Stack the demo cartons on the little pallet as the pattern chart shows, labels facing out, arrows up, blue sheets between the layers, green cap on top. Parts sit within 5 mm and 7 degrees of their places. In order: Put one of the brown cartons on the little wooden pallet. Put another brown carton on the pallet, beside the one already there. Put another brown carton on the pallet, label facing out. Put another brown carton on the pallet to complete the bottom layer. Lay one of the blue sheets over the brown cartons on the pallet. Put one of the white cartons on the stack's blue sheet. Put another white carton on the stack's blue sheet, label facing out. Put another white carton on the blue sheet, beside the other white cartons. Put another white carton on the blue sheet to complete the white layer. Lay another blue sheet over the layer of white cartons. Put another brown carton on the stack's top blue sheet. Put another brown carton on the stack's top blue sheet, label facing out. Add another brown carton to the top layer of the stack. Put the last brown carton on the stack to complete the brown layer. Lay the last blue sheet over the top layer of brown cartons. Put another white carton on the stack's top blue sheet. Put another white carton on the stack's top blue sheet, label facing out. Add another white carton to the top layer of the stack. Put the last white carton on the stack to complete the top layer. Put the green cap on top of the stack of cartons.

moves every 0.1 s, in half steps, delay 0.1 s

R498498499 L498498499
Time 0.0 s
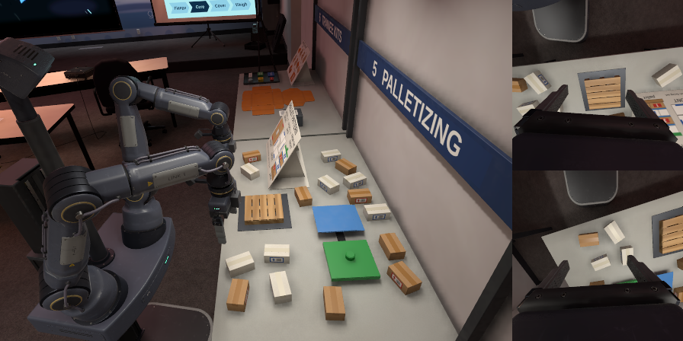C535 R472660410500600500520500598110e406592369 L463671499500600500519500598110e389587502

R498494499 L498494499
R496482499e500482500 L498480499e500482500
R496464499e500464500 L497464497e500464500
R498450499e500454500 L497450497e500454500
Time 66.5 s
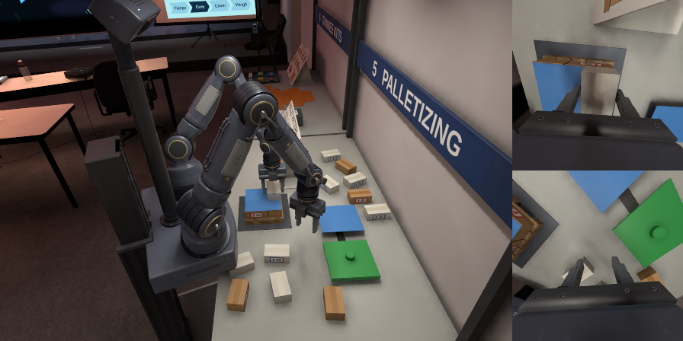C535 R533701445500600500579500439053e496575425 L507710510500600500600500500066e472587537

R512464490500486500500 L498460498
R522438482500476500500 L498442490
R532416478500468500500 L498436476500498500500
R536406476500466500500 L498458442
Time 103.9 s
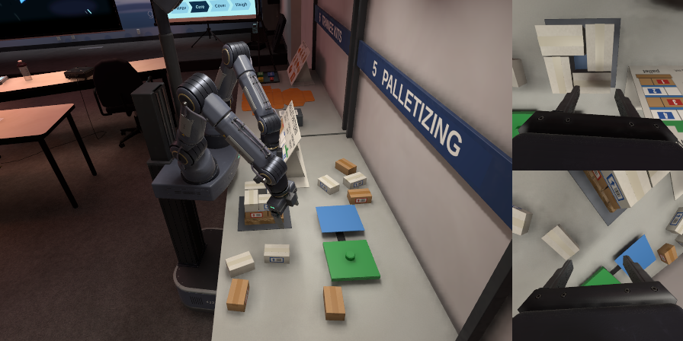C535 R520693453523595520555470578095e455580464 L509690513500600500512500599066e478581566

R532522534528512474500 L608468496500530498500
R532522534528512476500 L610470500500530498500
R532520534528512476500 L608478510500530498500
R530520536528510476500 L606486522500532500500
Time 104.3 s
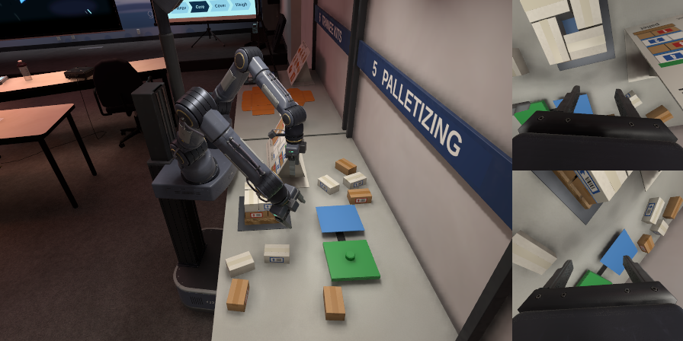C535 R527698460541584535554447565095e454587455 L532683512500600500533500594066e490587568

R530520534530510476500 L604494540500534500500
R530520534530510476500 L598504554500534500500
R530518534530510478500 L586516568500534498500
R530516534530508478500 L572526576498532498500
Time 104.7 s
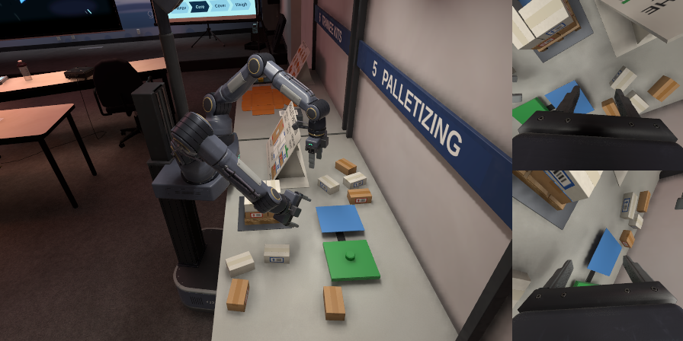C535 R533702467557567547548426547095e452599442 L554683521500600500555500584066e502595572

R530516532532508478500 L564532586498530498500
R530518530532508478500 L556536594500530500500
R528518530532506478500 L548540594500528500500
R528518532532506480500 L546542594500526500500
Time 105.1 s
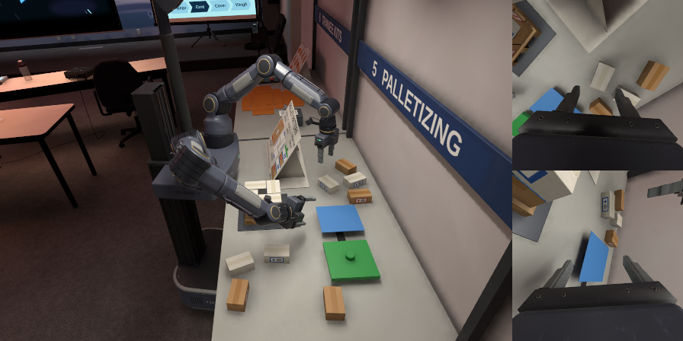C535 R540706473569545557537411526095e448619431 L567691539500600500572500569066e510599582

R526516530530506482500 L542540592500524498500
R524514528528504482500 L540536586500524498500
R516510520520502486500 L528526562500518500500
R508506514514502492500 L518518540500512500500
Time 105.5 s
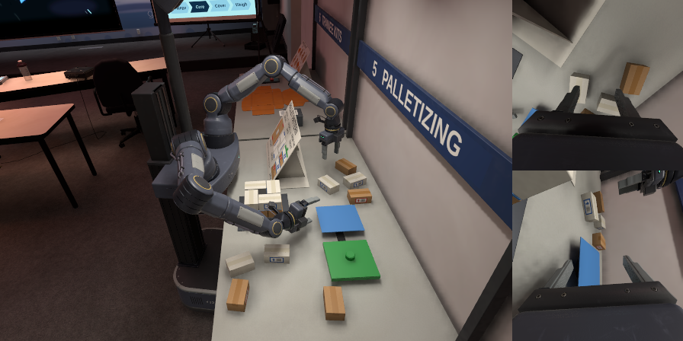C535 R546710479575523562525403505095e447640426 L576699557500600500583500555066e516603593

R502500508506500496500 L508506520
R500500504502500498500
L498498502
hold
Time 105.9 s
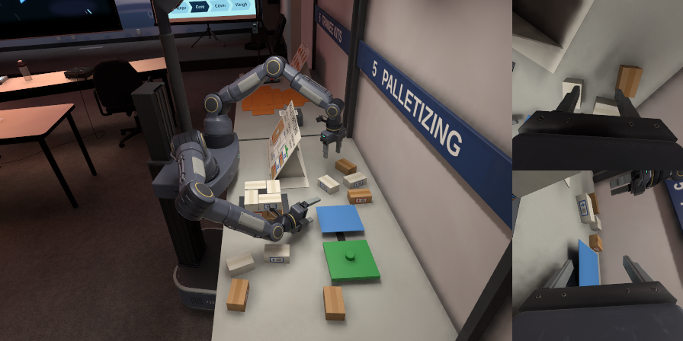C535 R547711480576518563523403500095e447647426 L578701560500600499585500552066e518605595

R500498502
R508500502
R518502502
R526504502
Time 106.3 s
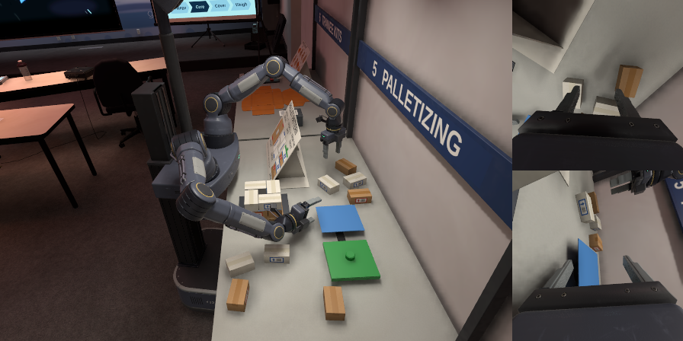C535 R548711480576518562523403500095e448647426 L578701560500600500585500552066e518605595

R528504502
R522502502
R514500502
hold
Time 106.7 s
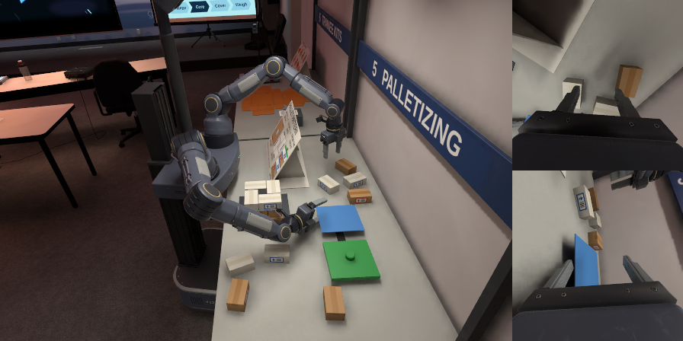C535 R553712480576518563523403500095e453649427 L578701560500600500585500552066e518605595

R500500502
R498498502500500500460
R500498502500500500460
R500498502500500500460
R498498502500500500460
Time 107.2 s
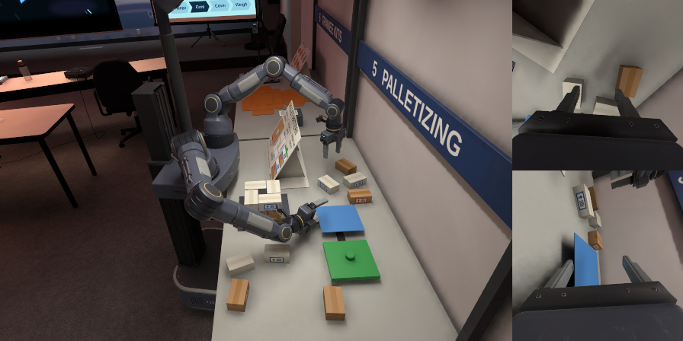C535 R554712480576518563523403500085e453649427 L578701560500600500585500552066e518605595

R498498502500500500460
R498498502500500498460
R498498502500500498460
R498498502498500500460
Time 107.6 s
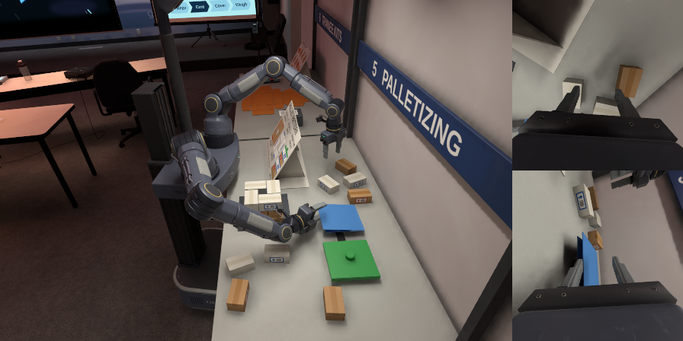C535 R554712480576518563523403500055e453649427 L578701560500600500585500552066e518605595

R498496502498500500460
R498498504500500500463
R498498502
R500498502
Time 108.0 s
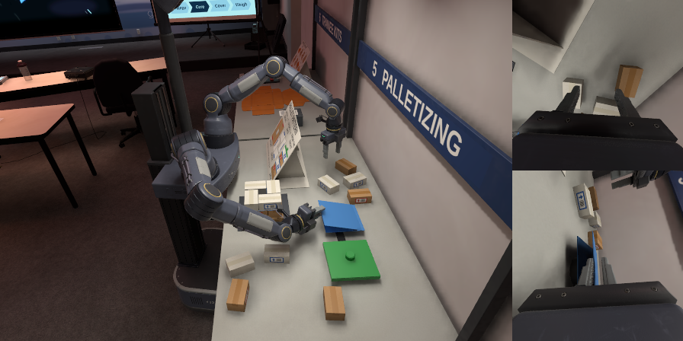C535 R554712480576518563522403501008e453649427 L578701560500600500585500552066e518605595

hold
hold
R498498502
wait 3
R494482504500498500500
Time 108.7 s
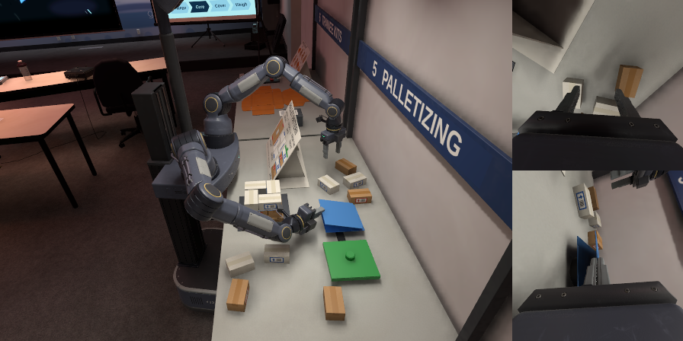C535 R554712480576518563523403500001e453649427 L578701560500600500585500552066e518605595

R490466504500494500500
R476460506498482500500
R462462510498472500500
R454468510500466500500
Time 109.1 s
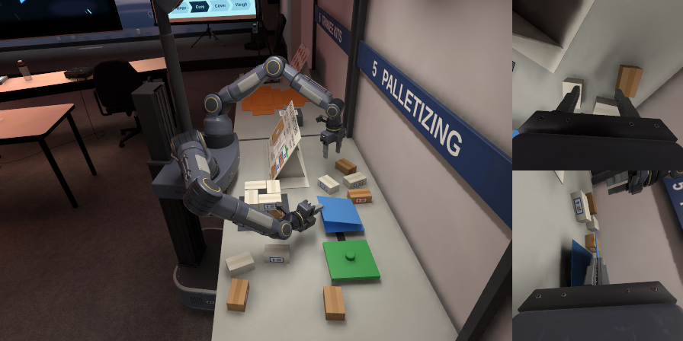C535 R551707480572518567523403502001e454643427 L578701560500600500585500552066e518605595

R450474510500462500500
R448478510500462500500
R448480510500462500500
R448482510500462500500
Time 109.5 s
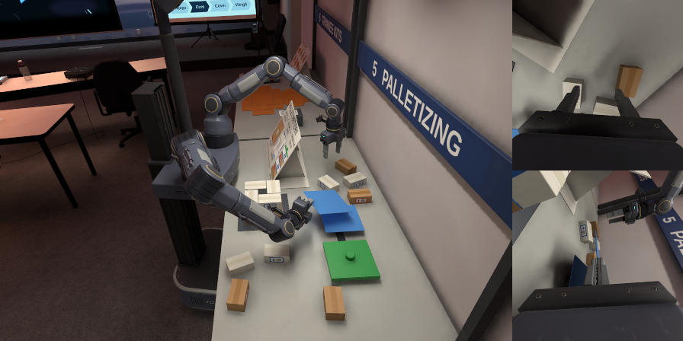C535 R541701482552519583522403508001e457634429 L578701560500600500585500552066e518605595

R448482508498462500500
R446482510498460500500
R446484508500460502500
R448484508500462500500
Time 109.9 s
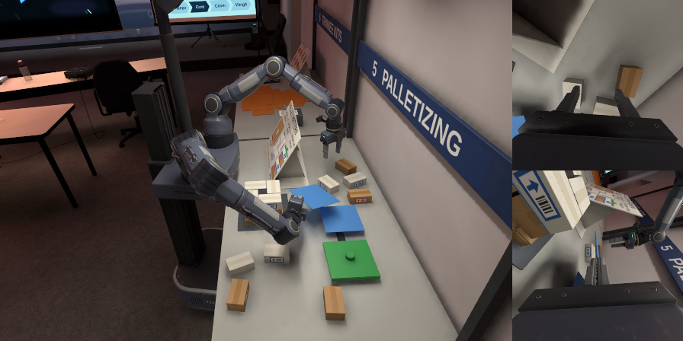C535 R530698484527519594519403515001e460630431 L578701560500600500585500552066e518605595

R448484506500462500500
R448482506500462500500
R448482504500462500500
R446482504498462500500
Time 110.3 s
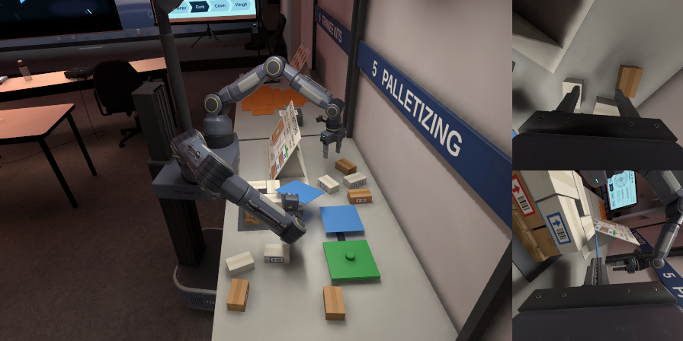C535 R520695484500520598515403519001e464628433 L578701560500600500585500552066e518605595

R446482504498462500500
R446482504500462500500
R448484502500462502500
R448484500500462502500
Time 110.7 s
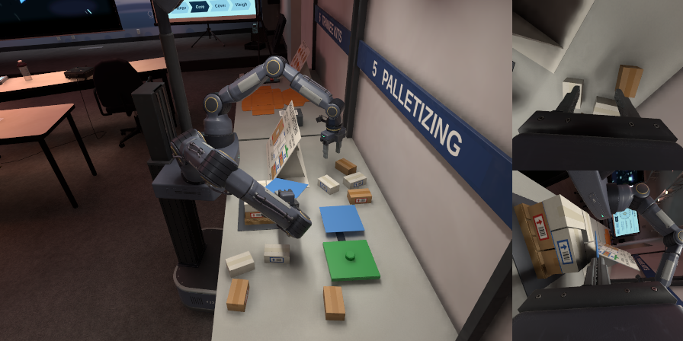C535 R509691485474520594509403523001e467626436 L578701560500600500585500552066e518605595

R448482500500462500500
R450482502500464500500
R456484502500466500500
R468490500500476500500
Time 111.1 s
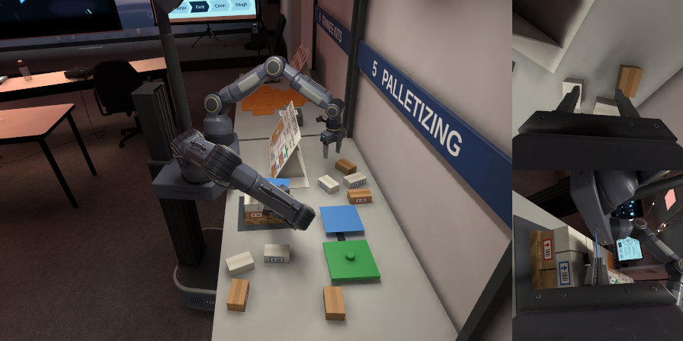C535 R498688484449520584503403525001e470623438 L578701560500600500585500552066e518605595

R478492502500484500500
hold
R496498502
hold
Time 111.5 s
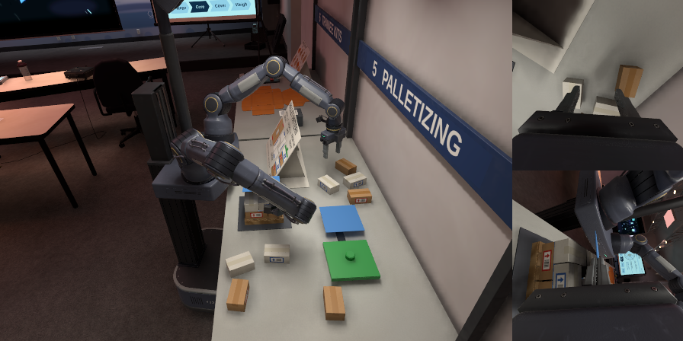C535 R493687484438520576500403525001e471622439 L578701560500600500585500552066e518605595

hold
R500512502498498500500
R500524502
R500526504
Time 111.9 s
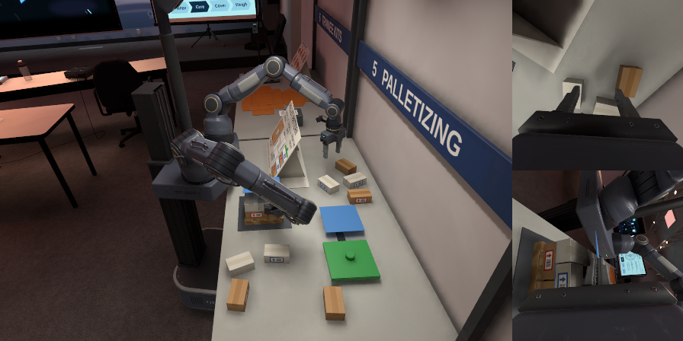C535 R493689484438521576500403526001e471623439 L578701560500600499585500552066e518605595

R498522502
R498516502500498500500
R498510502500500500540
R498502502500500500540
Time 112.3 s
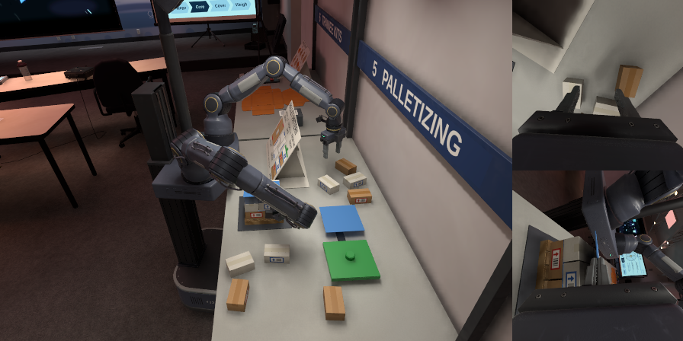C535 R493693484437520575500403526001e473626439 L578701560500600500585500552066e518605595

R498500502500500500540
R498498502500500500540
R498498502500500500540
R498498502500500500540
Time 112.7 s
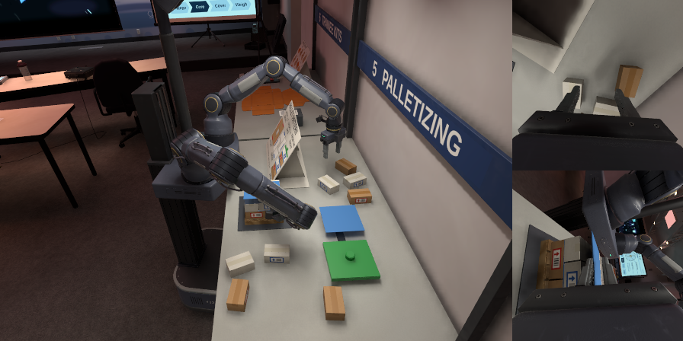C535 R493693484437520575500403526023e473627439 L578701560500600500585500552066e518605595

R498498502498500500540
R498498502498500500540
R498498502500500500531
hold
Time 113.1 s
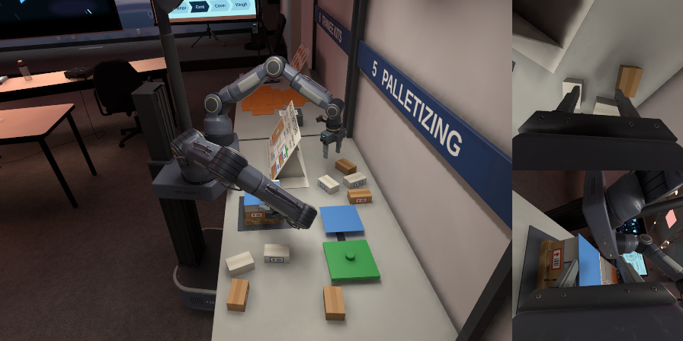C535 R493693484437521575500404526081e473627439 L578701560500600500585500552066e518605595

hold
hold
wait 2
R500498492
R500496482
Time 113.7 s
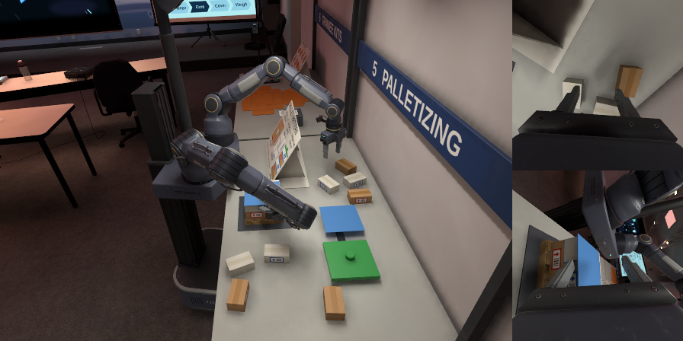C535 R493693484437520575500403526090e473627439 L578701560500600500585500552066e518605595

R500486486
R500480498
R498482512
R498490518
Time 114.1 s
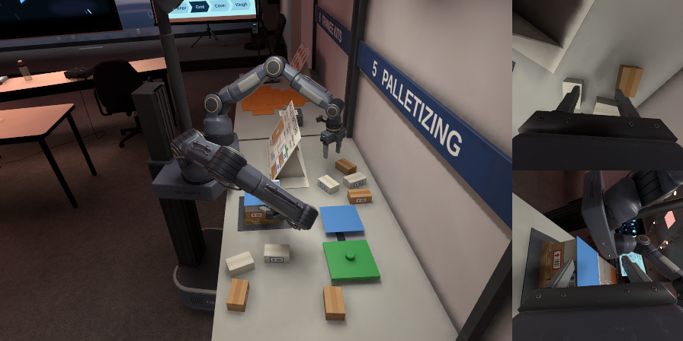C535 R494691481437520575500403526090e473626439 L578701560500600500585500552066e518605595

R498496518
R500500516
R500500514
R498498512
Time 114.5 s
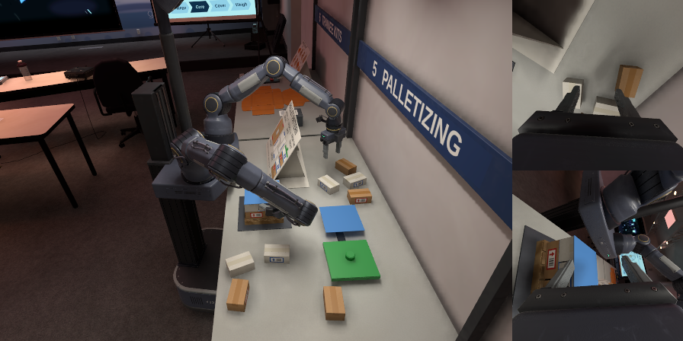C535 R494690485437520575500403526090e473625440 L578701560500600500585500552066e518605595

hold
hold
hold
R500490490496500496500
R502484478492500494500
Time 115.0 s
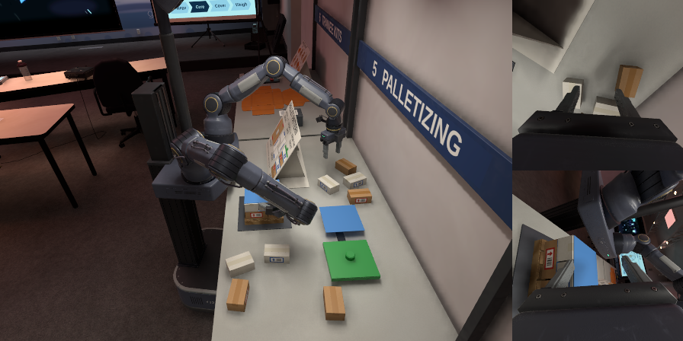C535 R494690486437520575500403526090e473624440 L578701560500600500585500552066e518605595

R506488468484500486500
R508498464476500480500
R512504462472500476500
R514510462470500476500
